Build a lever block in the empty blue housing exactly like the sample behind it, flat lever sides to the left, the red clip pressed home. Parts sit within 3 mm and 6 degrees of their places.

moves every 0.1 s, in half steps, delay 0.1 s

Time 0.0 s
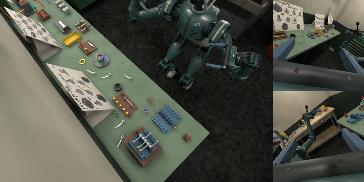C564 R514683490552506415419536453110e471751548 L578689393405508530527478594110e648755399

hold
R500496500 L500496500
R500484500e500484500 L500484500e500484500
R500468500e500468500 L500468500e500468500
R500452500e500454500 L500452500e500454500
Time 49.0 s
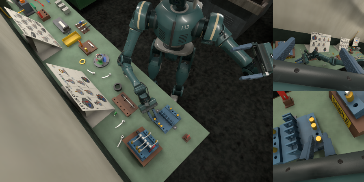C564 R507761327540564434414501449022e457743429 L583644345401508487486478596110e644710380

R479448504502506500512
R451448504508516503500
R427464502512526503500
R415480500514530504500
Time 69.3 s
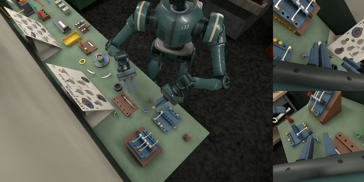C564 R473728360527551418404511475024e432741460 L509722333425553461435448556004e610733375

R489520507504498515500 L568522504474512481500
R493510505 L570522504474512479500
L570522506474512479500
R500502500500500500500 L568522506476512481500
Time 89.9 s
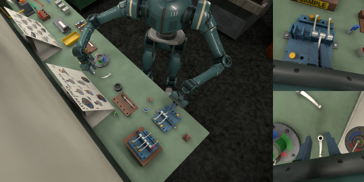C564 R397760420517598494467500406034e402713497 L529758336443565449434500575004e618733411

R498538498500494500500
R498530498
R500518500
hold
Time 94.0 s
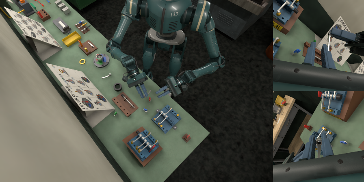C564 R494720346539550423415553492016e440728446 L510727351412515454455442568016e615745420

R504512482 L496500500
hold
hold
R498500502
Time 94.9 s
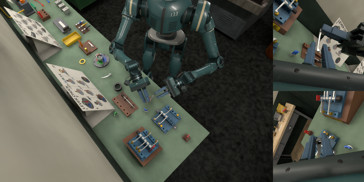C564 R495723342536548420417556496016e444729444 L508727350412512454457440568016e613746419

L466502484
L481500492
hold
hold
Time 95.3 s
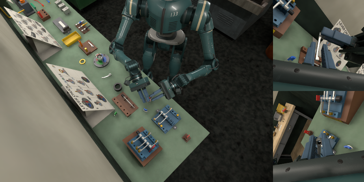C564 R495723342536548420417556496016e444729444 L501728347412511453457441568016e605747417

L500500500500500500484
hold
hold
hold
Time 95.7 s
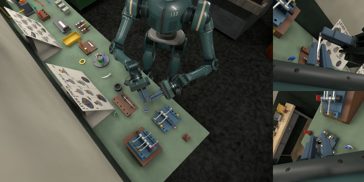C564 R495723342536548420417556496016e444729444 L501728347412511453457441568005e605747417

hold
hold
R500500500500500500515
R500500500500500500508
hold
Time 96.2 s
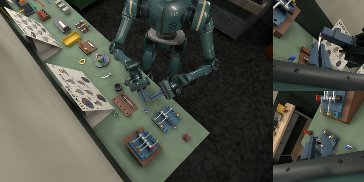C564 R495723342536548420417556496022e444729444 L501728347412511453457441568004e605747417

hold
R495494509
R487482529
R470480553502502502510 L506504497500500496500
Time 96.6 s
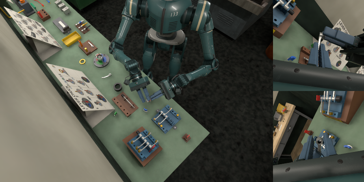C564 R495722343536548420417556496024e443729445 L501728347412511453457441568004e605747417

R453488571505504507500 L520510488501502490500
R438506581511508511500 L539518476500502482500
R432524583514510514500 L556524466499504474500
R426536580516512516500 L569532460500504466500
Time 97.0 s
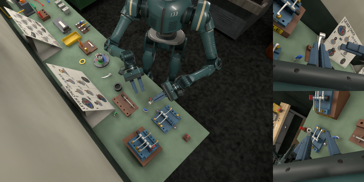C564 R484721358530553421414551502034e434731452 L507731344413519454452445568004e609744415

R424540580518512518500 L573534458500504464500
R422538577518512518500 L573536458502504464500
R422538577518512516500 L574534456502506464500
R422538579518512518500 L574534456500506462500
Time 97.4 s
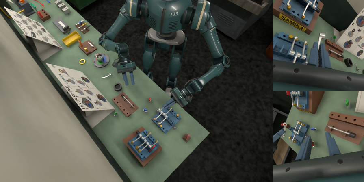C564 R469728375516565426409539515034e423731464 L522738335419541458442458570004e617734411

R424538580518512518500 L573534458500504464500
R426538580518512518500 L564536465500504470500
R424538582518512518500 L549542474501504476500
R424536582516512518500 L530546483500502484500
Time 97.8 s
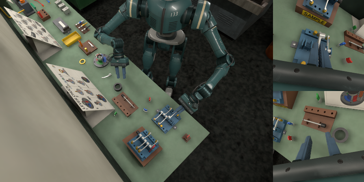C564 R453736391501575433407525527034e413729479 L536745327430559461437473572004e620727408

R424536580516512516500 L513544491
R424536580518512516500 L502534498
R426536578518512518500
R436544567514510516500
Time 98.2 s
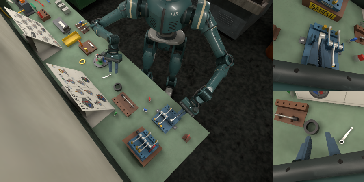C564 R437744408486581443408510537034e406723496 L539753325433563461436476573004e619728408

R450560547511508511500
R469564523
R485556506504502502500
R494536499
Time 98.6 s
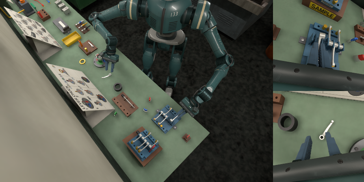C564 R428755417478583449409501542034e404718508 L539753325433563461435476573004e619728408

R500516498
hold
hold
hold
hold
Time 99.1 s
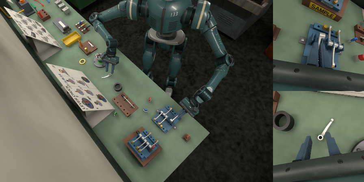C564 R428759416477584450409500542034e404719509 L539753325433563461435476573004e619728408

L500502500
L502506500
L502510500
L502508498
L502506496500500498500
L502506498496500496500
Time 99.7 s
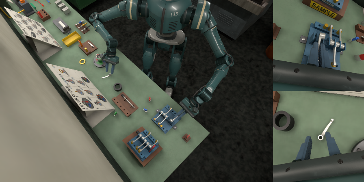C564 R428758416477583450409500542034e404719509 L539754325433563461436476573004e619729409

L500506500491500491500
L500510500484498486500
L500512500480498482500
L500518500484500482500
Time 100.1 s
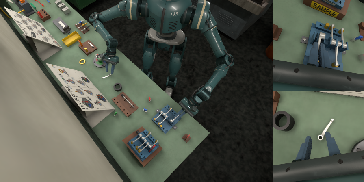C564 R428758417477583450409500542034e404719509 L539755325436563456434485574004e620729409

L500516500487500486500
L500510500491500491500
L500506500495500495500
hold
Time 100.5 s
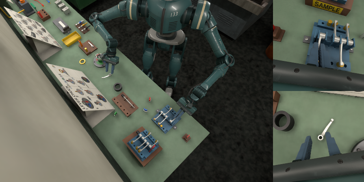C564 R428759416477584450409500542034e404719509 L539758325443565450433499574004e620729410

hold
R495518493500500500494
R491534489498498500500
R493540491
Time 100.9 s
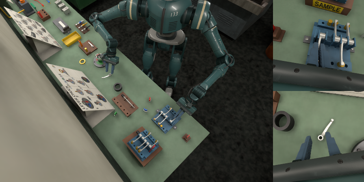C564 R428760416477583450409500542034e404720509 L539758325443565449433500575004e620729410

R496532496500498500500
R498518498
hold
hold
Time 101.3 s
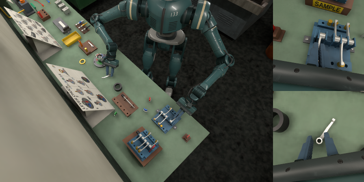C564 R427766415478583449409501541028e405722509 L539758325443565449433500575004e620729410

R500500500500500500472 L500500500500500500515
L500500500500500500505
hold
hold
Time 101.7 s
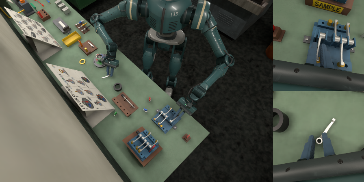C564 R427766415478583449409501541016e405722509 L539758325443565449433500575014e620729410

hold
hold
hold
hold
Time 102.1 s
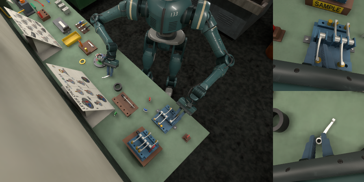C564 R427766415478583449409501541015e405722509 L539758325443565449433500575008e620729410

hold
hold
R500476502 L500474500
R502450502 L496448502502500500508
R515426492496498498500 L478430514509498505500
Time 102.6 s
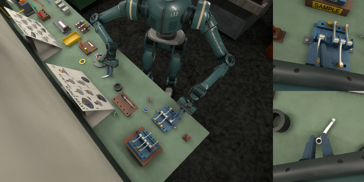C564 R426763415478583449409501541015e405721509 L539754325443565449433500575008e620729409

R533420478493494493500 L456434529519498510500
R556434454487488486500 L435448543526498515500
R570454434482484482500 L426462548530498518500
R577468427480484480500 L421468551534496520500
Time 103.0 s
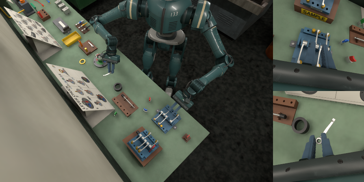C564 R435749408487581443407509535015e405721503 L529742332439567458433484572016e617726405

R579470425478482479500 L421468551534496520500
R581468425478482479500 L421468551534498520500
R581468425478482479500 L423466551532498518500
R583470425478482479500 L421466551534496520500
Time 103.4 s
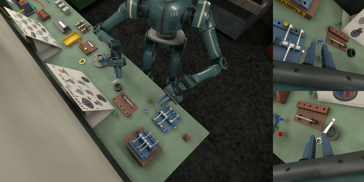C564 R452742392506572431406527520015e410730490 L512736343430566473436457563016e608726402

R583470425478482479500 L419466551534496520500
R579468427480484482500 L420468547532498520500
R577470428480484482500 L420472545532498518500
R568474439482486484500 L425488536532498518500
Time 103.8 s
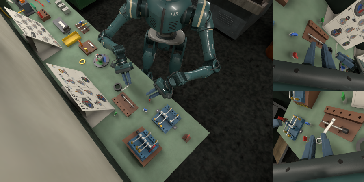C564 R469736377525559423410542503015e419736477 L495729353421560486442435549016e597727399

R552478454486488486500 L433504522528498517500
R534484468489492491500 L446514510521498513500
R520490480495496493500 L463516504515498508500
R509496491 L482510500507498505500
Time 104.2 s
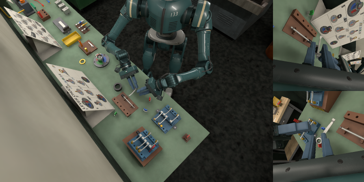C564 R479732367536549421414550492015e425738469 L482730358416554496448422535016e586730400

R502498496498500498500
R500502500498500500500 L500500500
hold
L498502500
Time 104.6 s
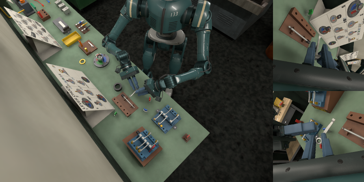C564 R480731367536548420414551491015e426739468 L481731358415552496449420532016e584730400

L484510500
L466520502500502500500
L460522501
L466518500
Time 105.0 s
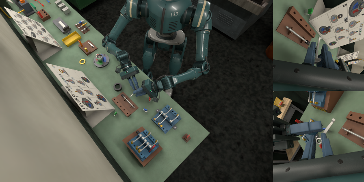C564 R480731367536548420414551492015e426739468 L476734358415552497450420533016e582731400

R500498500 L482510500
hold
hold
L500500500500500500484
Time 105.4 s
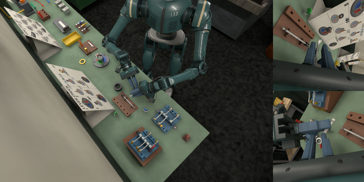C564 R480731367536548420414551492015e426739468 L473736358415552497450420533016e578731401

hold
hold
L500500500
hold
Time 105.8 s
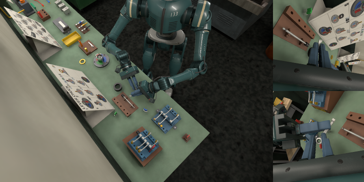C564 R479731367536548420414551492015e426738468 L473736358415553497450420533004e578731401

hold
R500502500500500500514
R500500500500500500509
hold
R500500500
R495494511
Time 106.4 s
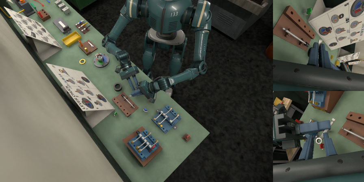C564 R479731367536548420414551492024e426739468 L473736358415552497450420533004e578731401

R487482529
R473480539502494504510 L507500495496500498500
R463490538500484514500 L520504482493502495500
R457504527500476520500 L540510464487504490500
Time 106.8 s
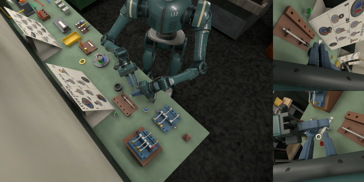C564 R477729372537549421414550491025e423737471 L473736358415553497449421534004e578731401

R460518511499472524500 L558516448480504486500
R464528502501472524500 L572518438474506483500
R466530498501472524500 L577518430474506481500
R464530498499472524500 L579516431474506481500
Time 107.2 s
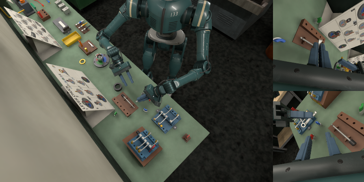C564 R468732375542555428410535474034e416732476 L484739348420560491444431546004e584727399

R464532498499472524500 L579514431472506481500
R464532498499472524500 L581516431472506481500
R464530498501472526500 L581518431472506481500
R464534498501472526500 L578518433472506481500
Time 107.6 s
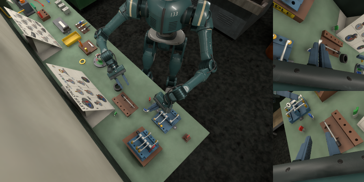C564 R460738375546563437413520456034e414728476 L501742333429568482438450560004e590723396

R464536498499472526500 L576518432474506481500
R468548494499474522500 L565522441478504485500
R477562491500480518500 L549530457483502488500
R489564491501486512500 L529540475489502493500
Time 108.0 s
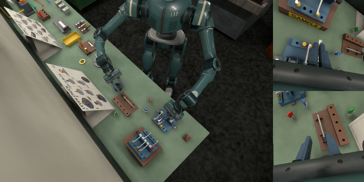C564 R453746374546571446421505439034e414726474 L517745319436572472436470571004e595719396

R499554492 L511540489
R503532494 L502530498
R502514498 L500514502
hold
